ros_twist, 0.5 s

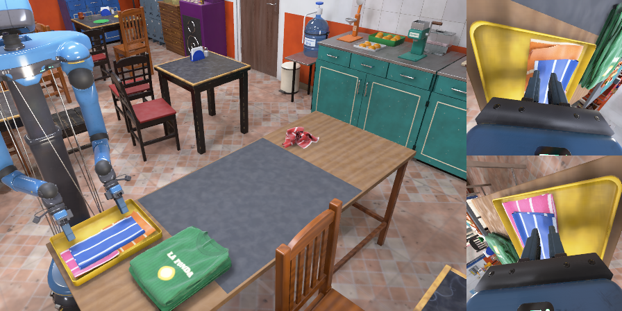R 474 -121 858, 60 0 -80, -80 0 -60, 20. L 471 130 857, 61 1 -80, 80 0 61, 20. Base. Camera 1770 -244 1981, -65 52 -56, 65 76 -3

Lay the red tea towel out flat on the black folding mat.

right_twist: {linear: {x: -0.036, y: -0.002, z: 0.099}, angular: {x: 0.01, y: 0.17, z: 0.00}}
right_gripper: {position: 0.020}
left_twist: {linear: {x: -0.036, y: 0.000, z: 0.099}, angular: {x: 0.00, y: 0.17, z: 0.00}}
left_gripper: {position: 0.020}
cmd_vel: {linear: {x: 0.000, y: 0.000}, angular: {z: 0.000}}
